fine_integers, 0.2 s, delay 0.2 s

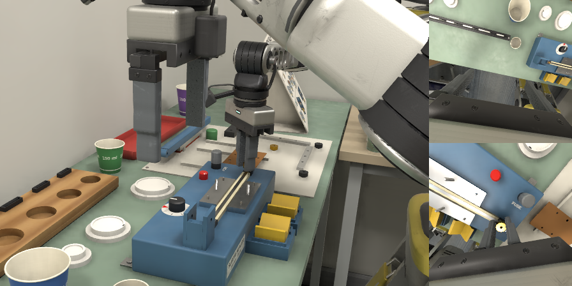R 340 -78 906, 0 1 -100, 71 -71 0, 21. L 302 394 1112, 0 0 -100, 0 -100 0, 110. Base. Camera 122 837 1261, 28 -90 -32, -95 -31 4
34024,-7794,90596,-28966,-12011,-76,2082,30249,39378,111213,31403,19,3,11000,0,0,0

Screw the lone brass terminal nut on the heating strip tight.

33918,-7867,90596,-28962,-12089,113,3582,30259,39333,111228,31406,18,2,11000,1,-3,-1
